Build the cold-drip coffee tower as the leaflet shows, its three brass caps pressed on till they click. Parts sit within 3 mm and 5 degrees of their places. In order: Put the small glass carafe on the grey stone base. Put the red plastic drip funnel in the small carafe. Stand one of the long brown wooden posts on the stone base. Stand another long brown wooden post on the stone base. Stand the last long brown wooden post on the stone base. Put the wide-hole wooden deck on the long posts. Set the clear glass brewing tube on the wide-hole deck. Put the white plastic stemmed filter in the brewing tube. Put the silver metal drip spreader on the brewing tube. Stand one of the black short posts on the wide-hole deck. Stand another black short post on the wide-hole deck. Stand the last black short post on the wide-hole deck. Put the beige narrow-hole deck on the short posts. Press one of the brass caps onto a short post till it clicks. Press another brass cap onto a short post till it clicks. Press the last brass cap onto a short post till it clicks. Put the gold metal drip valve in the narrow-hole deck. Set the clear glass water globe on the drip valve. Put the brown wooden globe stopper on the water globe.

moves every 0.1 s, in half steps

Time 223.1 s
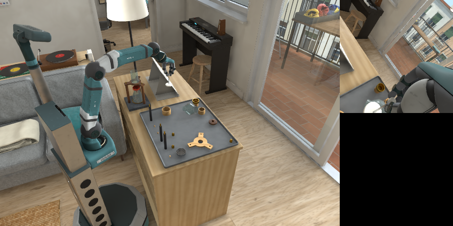C538 R489687591500600500577500564005t516535624i521557625m504553625e401640514

R428462543501484502500
R428460543500484500500
R425464543500484500500
R424470545501484502500
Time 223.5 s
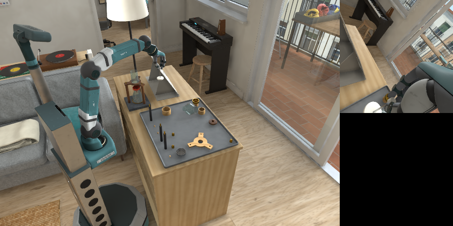C538 R475679600501600500569499572005t516535624i521557625m504553625e396639513

R424478548500482503500
R423482551498482501500
R425488553500482500500
R426492554500482500500
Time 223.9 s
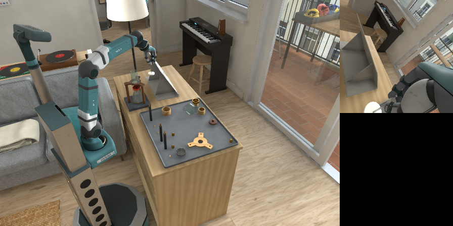C538 R460675609500600500560500580005t516535624i521557625m504553625e393638514

R427496556500482500500
R425498557500482500500
R424500555500482500500
R424500555500482500500
